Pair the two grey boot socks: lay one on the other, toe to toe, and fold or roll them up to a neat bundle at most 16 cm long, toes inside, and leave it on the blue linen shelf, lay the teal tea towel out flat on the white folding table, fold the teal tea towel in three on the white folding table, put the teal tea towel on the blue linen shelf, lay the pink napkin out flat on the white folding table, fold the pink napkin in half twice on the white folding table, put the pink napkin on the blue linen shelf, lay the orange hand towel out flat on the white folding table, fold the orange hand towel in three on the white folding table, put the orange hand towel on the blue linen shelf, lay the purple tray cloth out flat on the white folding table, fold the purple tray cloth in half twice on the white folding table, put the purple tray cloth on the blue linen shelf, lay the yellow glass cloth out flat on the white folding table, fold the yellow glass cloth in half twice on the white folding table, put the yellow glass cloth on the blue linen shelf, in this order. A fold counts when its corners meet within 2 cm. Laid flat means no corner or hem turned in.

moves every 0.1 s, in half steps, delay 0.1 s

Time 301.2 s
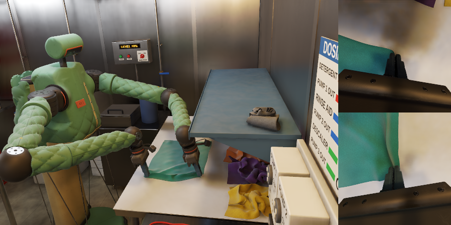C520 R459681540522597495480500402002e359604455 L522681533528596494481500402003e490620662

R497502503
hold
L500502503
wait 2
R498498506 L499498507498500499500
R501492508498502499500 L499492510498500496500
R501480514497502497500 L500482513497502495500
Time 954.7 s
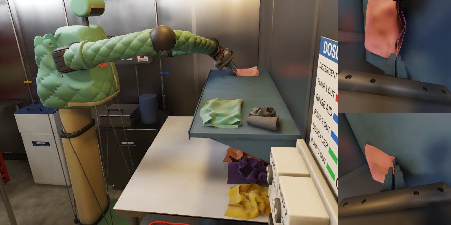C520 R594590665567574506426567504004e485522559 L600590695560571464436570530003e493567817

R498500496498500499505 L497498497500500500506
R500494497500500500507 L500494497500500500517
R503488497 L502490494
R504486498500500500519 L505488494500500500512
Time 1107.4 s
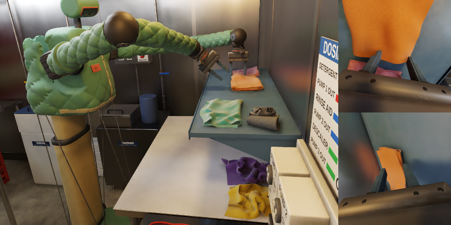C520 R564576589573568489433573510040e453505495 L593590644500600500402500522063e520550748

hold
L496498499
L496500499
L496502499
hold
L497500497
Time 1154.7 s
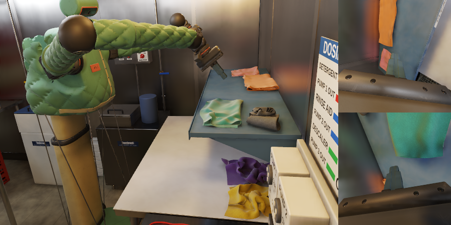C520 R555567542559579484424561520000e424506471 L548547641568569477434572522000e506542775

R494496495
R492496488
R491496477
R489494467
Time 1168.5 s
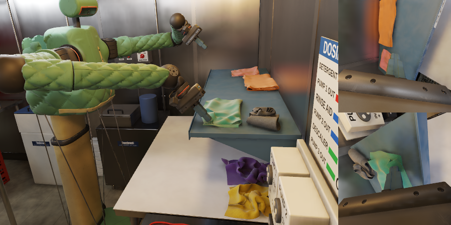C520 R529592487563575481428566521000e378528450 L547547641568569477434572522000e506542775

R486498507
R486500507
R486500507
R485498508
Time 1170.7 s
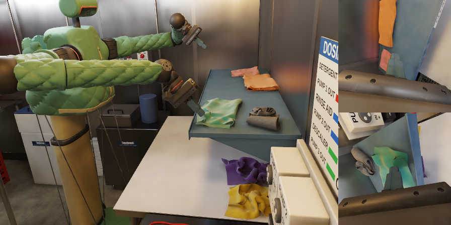C520 R524587489563575481428566521000e373529449 L547547641568569477434572522000e506542775

R528472498
R534470497499500502500
R535468496e549478510
R534470497
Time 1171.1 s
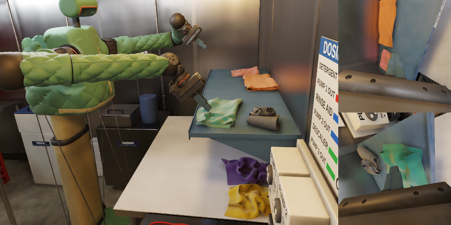C520 R531582487562576481427565521000e378526450 L548547641568569477434572522000e506542775

R529474496
R522482495
R514486496
hold
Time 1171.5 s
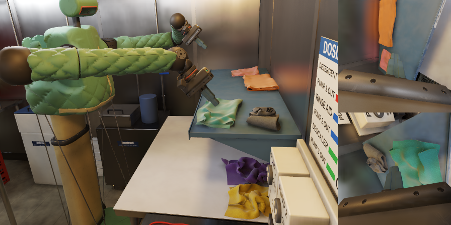C520 R537577486562576481427565521000e383523452 L548547641568569477434572522000e506542775

hold
hold
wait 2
R500498503
hold
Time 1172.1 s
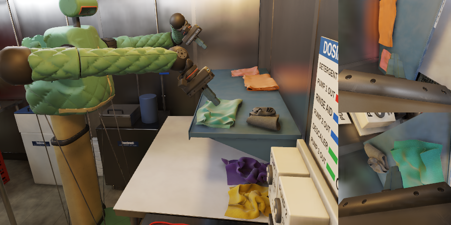C520 R537577485562576481427565521000e384523452 L547547641568569477434572522000e506542775

hold
hold
L498498496
R500498503 L500500487
R502498501 L502504473500502503500
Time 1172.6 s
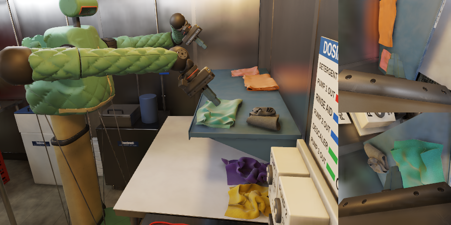C520 R538577485562576481427565521000e384523452 L548547640568569477434572522000e506542775

R503498497 L505508460500504503500
R501498496 L507512443502506501500
R501500496 L506514434500506500500
R501500493500498500500 L505514426499506502500
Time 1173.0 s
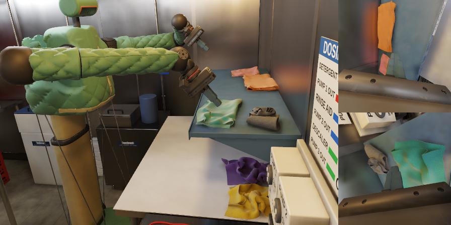C520 R538578485562576481427565521000e385523452 L549549631566571475434571525000e511543767

R501498493 L508514423500506503500
R501498493 L506512419500506503500
R502498494e520504504 L503514416500506503500e534506416
R502498494 L502514418502506501500
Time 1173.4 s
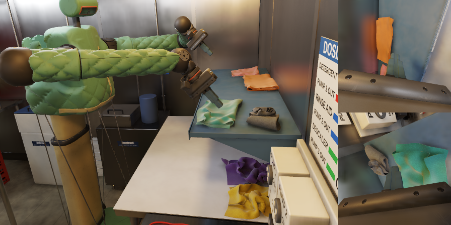C520 R539578482562576482427565521000e384524452 L551553614564572473434569528000e519545751

R504498495500498500500 L502514420500506500500
R504498495 L502516423499506502500
R503500497e522496505 L504520424500506503500
R503500497 L506520431500506500500
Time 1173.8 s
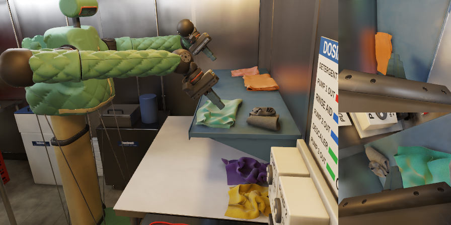C520 R540579480562576482427565520000e385524452 L552557595561573470434568531000e525546734

R504498495 L507524433500506500500
R503500497 L508526426
R501500496500498500500 L505528417500504503500e512514415
R502500494 L505532415500506503500
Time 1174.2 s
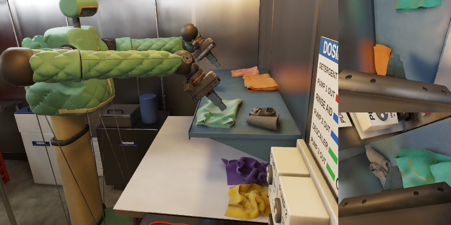C520 R542580479562576482427565520000e385524452 L555563579560574469434567534000e528549719

R502500494 L506532416500506500500
R504498495 L506532419500504500500
R504498495 L505528423500504500500
R504498495 L505522433500504500500
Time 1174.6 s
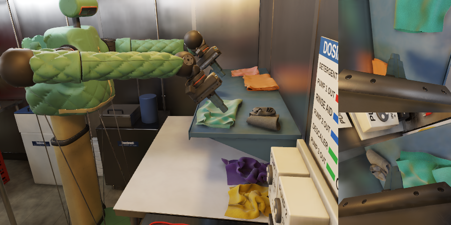C520 R543581476563576483426565520000e386524452 L556571559557575467435566537000e529551702

R503498497501498498500 L504520440499504502500
R501498498 L503520447
R500498500 L502518457500502500500e494512445
L499510470
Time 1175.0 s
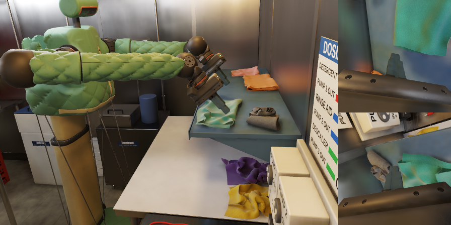C520 R544581475563576484427565519000e386525452 L558576545556576466435565539000e529554689

R500496503 L500502484
hold
L499496502
hold
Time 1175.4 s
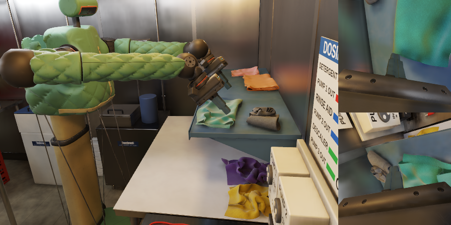C520 R544582474563576484427565519000e386524452 L558578540556576466435565539000e528554685

hold
hold
hold
R497498503 L500496506
L501496508
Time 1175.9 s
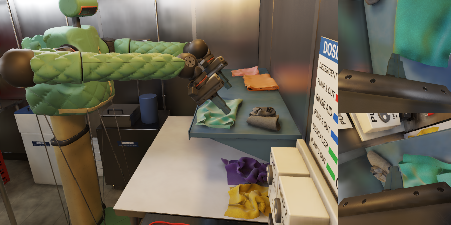C520 R544581474563576484427565519000e386524452 L558578540556576466435565539000e528554685

hold
hold
hold
hold
R495496503498500499500 L496496505500502500500
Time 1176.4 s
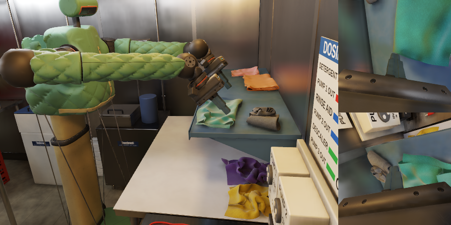C520 R544582474563576484427565519000e386524452 L559578541556576466435565539000e528554685

R490494505 L495494506502506501500
R486492507 L492492506505508504500
R482490509498498499514 L489490507507510504514
R478488507498498496507 L485488508510514503507
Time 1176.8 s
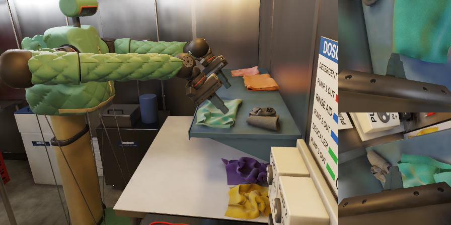C520 R542581475564575484427566519000e385524452 L558578541553578465436563544000e528554686

R474486506500498494508 L482488509512516505504
R471484509500498494500 L481488510513518506500
R468484510497500495506 L481486510516522506500
R467484511497498495500 L481484513516522506504
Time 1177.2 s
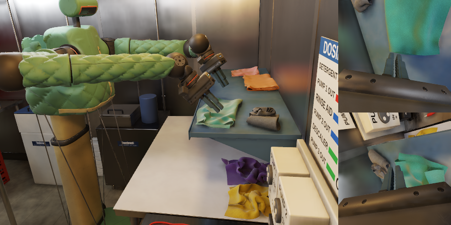C520 R537579476567573484429569517010e378526450 L554576542545583467440556558006e529551686

R465484510498498493500 L480486512516522506507
R464486509500498494500 L477488509517522504500
R464486511500498494506 L475486508519524503503e498478477
R465486510498498493500e480504499 L478486510519524503500
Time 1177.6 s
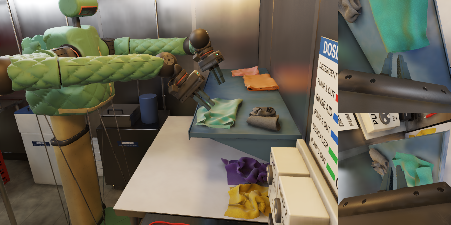C520 R529576477570569484432572515016e370528449 L550573544537588471450546574016e529547686

R467488511498498493503 L480488512517522501503
R468490512497498495500 L482492511516522500500
R470492514498498496503 L484496510514520502500
R474494512500496494500 L485496508514518502500
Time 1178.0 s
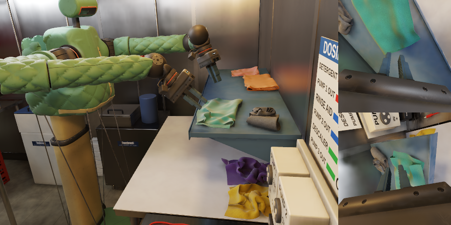C520 R522575479574566484436575513022e362530448 L546572546532592476464535586019e529541685

R475496510500496494504 L485498508514520502505
R474498512498498496500 L485504505514520499500
R476500516498498496505 L485508505514520499503
R475502520498496493500 L483512504514522499500
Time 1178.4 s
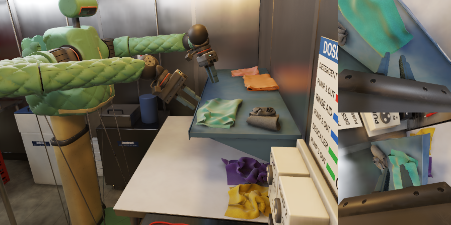C520 R517574481576563485438578511031e356532448 L543573546528594482477525594027e528539683

R473504522498496493506 L482514503514524499503
R474504525500496494500 L482516500514524496500
R476502525500496494505 L484518500514522496503
R476502525498496493500 L483520499514522496500
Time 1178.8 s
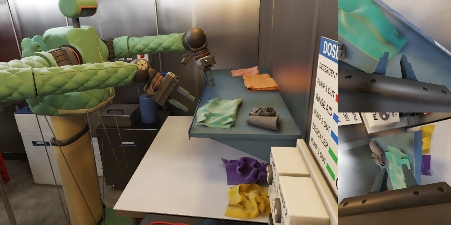C520 R512576485580559486442581509042e350535448 L540577546527595487495515599033e528538680

R479502524500496494504 L483518499511522496503
R482502521500496494500 L486516498511520496500
R485500521500496494503 L487516500511518496500
R486500520500496494500 L487514500508514497500e495498475
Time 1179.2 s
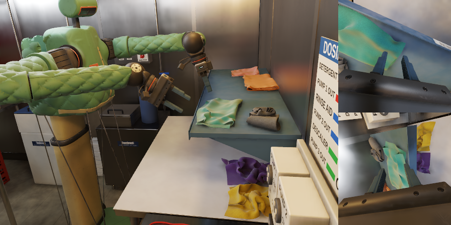C520 R508577489583555488445583507049e346538448 L537581545528596492510505599036e527538677

R487500515e503498500 L490512499505512497500
R490502512 L492506501504508498500
R495502509498498499500 L496500502501506498504
L497500503
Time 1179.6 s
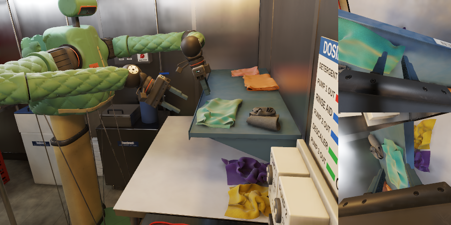C520 R506578492584553489447585506049e344538449 L535584544530595494518501598036e527536675

R499498504500500500504
hold
R497496503 L497496503500500500497
R497496503500500500497
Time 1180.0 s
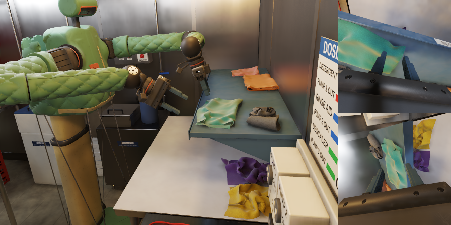C520 R506578492584553490447585505053e343538449 L536584544530595493519501598040e527537675

hold
hold
L497500503
L500504503
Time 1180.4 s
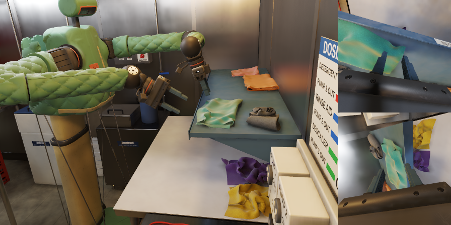C520 R506578492584553490447585505050e343538449 L535584544530595493519501598037e527537675

L500508503
L499512502
L500516503501498498500
L502516504501498498503
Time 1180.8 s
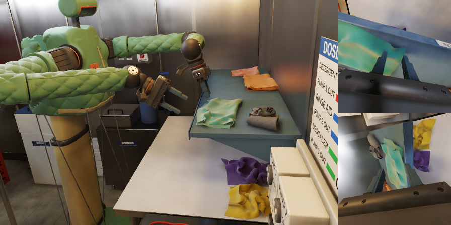C520 R506578492584553490447585505050e343538449 L536587544530595494519501598037e527538675

L500516503
L500514503
L499510504500500500496
L499504504
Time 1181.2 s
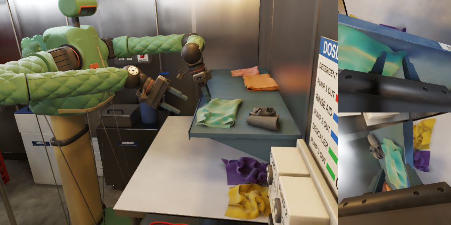C520 R506578492584553490447585505050e343538449 L536591544530595494518500598040e527540674

hold
hold
R497496503
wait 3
L497498503
hold
L500500503
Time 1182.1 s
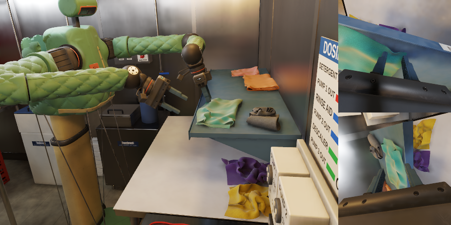C520 R506578492584553490447585505050e343538449 L536592544530595495518500598036e527541674

L500500503
hold
L497500503
hold
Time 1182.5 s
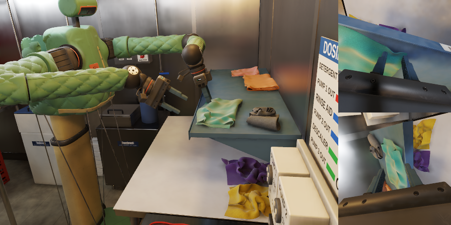C520 R506578492584553490447585505050e343538449 L537592544530595495518500598036e527541674

L499500504
L500498503500500500494
hold
hold
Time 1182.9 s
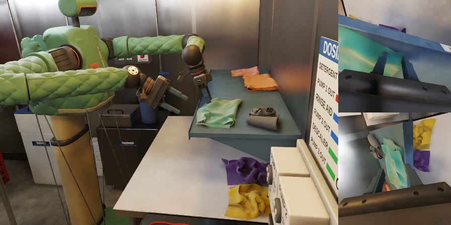C520 R506578492584553490447585505050e343538449 L537593544530595495518500598030e527541674

L497498503
L497498503500500500494
hold
L499498504
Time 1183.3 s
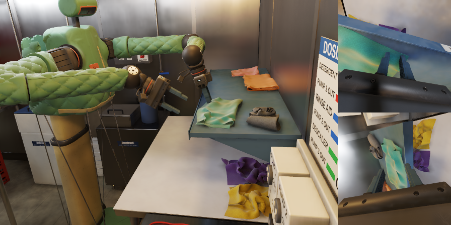C520 R506578492584553490447585505050e343538449 L537593544530595495518500598024e527541674

hold
L499500504500500500494
hold
hold
L499500502
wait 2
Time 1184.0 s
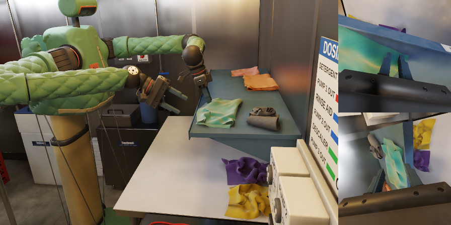C520 R506578492584553490447585505050e343538449 L537593544530595495518499598018e527542674

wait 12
L499498504
hold
hold
L497500503
hold
hold
hold
hold
hold
hold
hold
hold
hold
hold
L499498504
hold
hold
L497500503
hold
hold
hold
hold
hold
hold
hold
L497498503
hold
hold
L499500504
hold
L497498503
hold
L499500502498500499491
L500500503498500499491
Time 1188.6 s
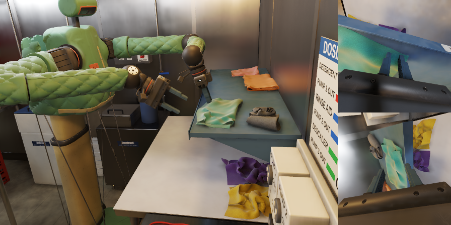C520 R506578492584553490447585505050e343538449 L537593544530595495518499598018e527542674

L499500504500500500491
hold
L497498503500500500503
hold
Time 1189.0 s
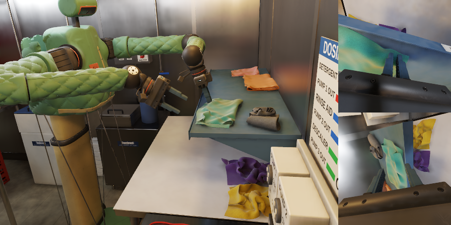C520 R506578492584553490447585505050e343538449 L537593544530595495518500598009e527542674

L499500504500500500497
L499500504500500500495
hold
L497498503500500500507
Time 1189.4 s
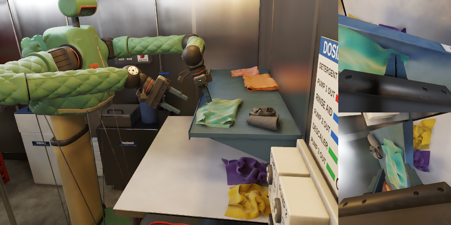C520 R506578492584553490447585505050e343538449 L537593544530595495518500598003e527542674

hold
L499500502500500500497
hold
L497500503500500500505
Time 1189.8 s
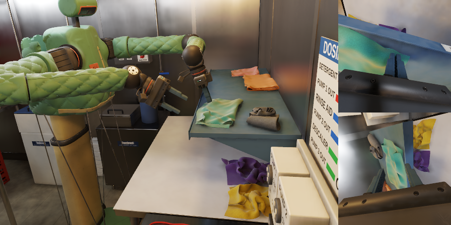C520 R506578492584553490447585505050e343538449 L537593544530595495518500598000e527542674

hold
L499498504
hold
hold
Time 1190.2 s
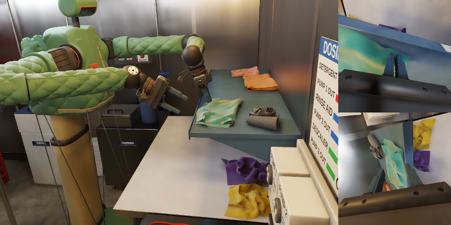C520 R506578492584553490447585505050e343538449 L537593544530595495518500598005e527542674

L497500503500500500495
hold
hold
hold
hold
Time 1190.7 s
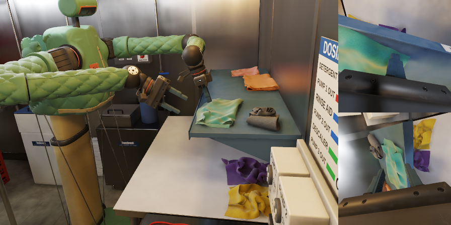C520 R506578492584553490447585505050e343538449 L537593544530595495518499598000e527542674

L499498504
hold
hold
hold
L497500503
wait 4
L497492503500500503514
L497488500499500507515
L496484499499500510500
L494484500502500510518
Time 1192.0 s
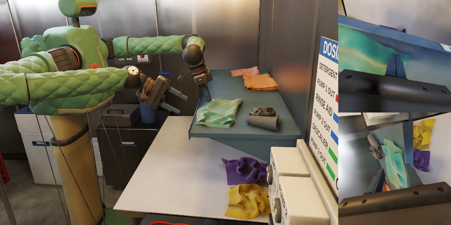C520 R506578492584553490447585505050e343538449 L537592544528596495518500598011e527542674

L493488502502500507500
L493494502500500506514
L493498502
L496500502500500503507
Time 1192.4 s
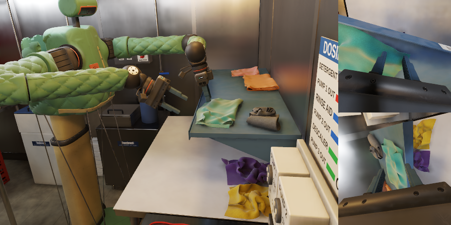C520 R506578492584553490447585505050e343538449 L536591543522597496518500598043e527542673

hold
L500500503
L499502502
L497504503
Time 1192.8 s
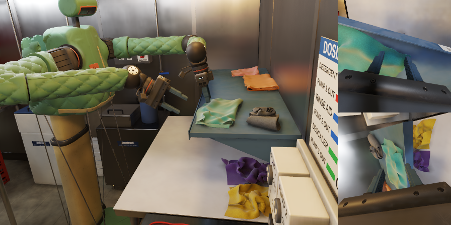C520 R506578492584553490447585505050e343538449 L536591543521598496518500598050e527543672

L497502503
L497502503
hold
hold
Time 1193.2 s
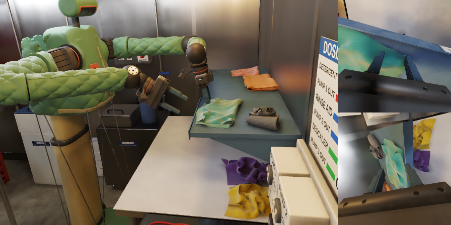C520 R506578492584553490447585505050e343538449 L536593543521598496518500598050e527543672

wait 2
L500498503
L500502503
hold
L497502503
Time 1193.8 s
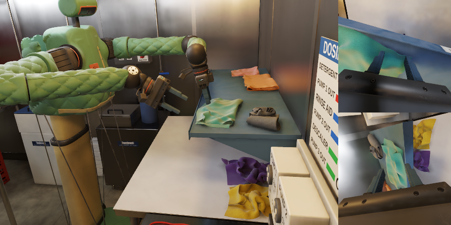C520 R506578492584553490447585505050e343538449 L536593542521598496518500598050e527544672

L499504504
hold
hold
hold
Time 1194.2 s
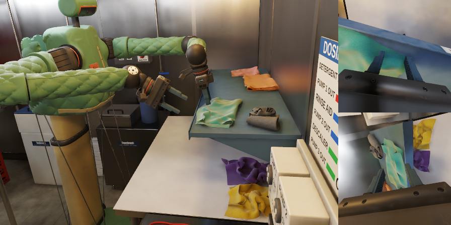C520 R506578492584553490447585505050e343538449 L536594543521598496519500598050e527544672

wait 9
L499502504500500500492
hold
hold
hold
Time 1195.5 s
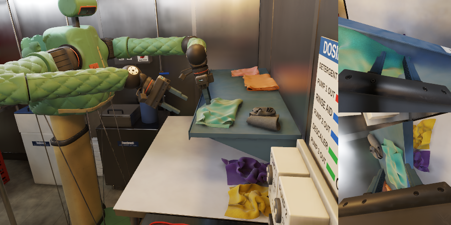C520 R506578492584553490447585505050e343538449 L536594543521598496519501598042e527544672

L497504503502500501494
hold
L499502504500500500500
hold
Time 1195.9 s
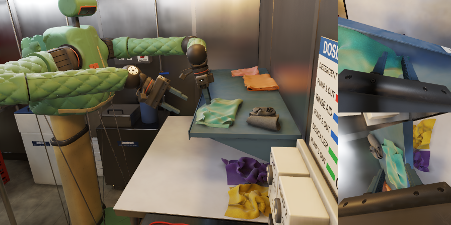C520 R506578492584553490447585505050e343538449 L536594542520598496518500598036e527544672

L497504503500500500494
hold
hold
L499502504
L499504504500500500493
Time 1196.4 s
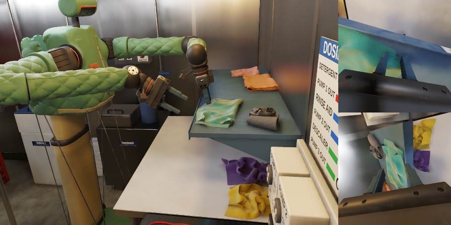C520 R506578492584553490447585505050e343538449 L536594542520598496518501598030e527544672

hold
hold
L497502503
L497502503500500500494
L499504504
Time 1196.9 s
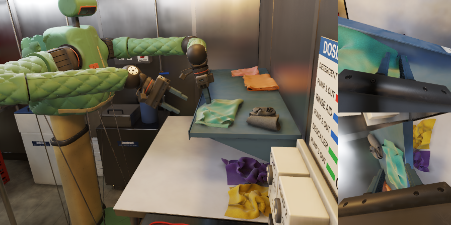C520 R506578492584553490447585505050e343538449 L536594542520598496518501598023e527544672

hold
hold
L499504504501500498494
hold
